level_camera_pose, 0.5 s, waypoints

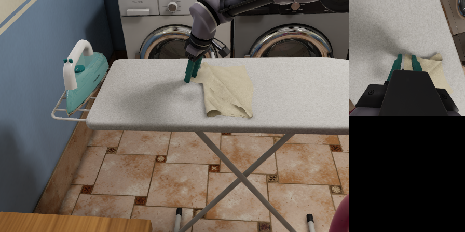R 2 660 1048, -24 95 20, 61 -1 79, 26. Camera 1554, -5 62 79, 100 8 0
R501665512476595520561499579026

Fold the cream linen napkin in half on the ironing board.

R502665513476595520561499579008
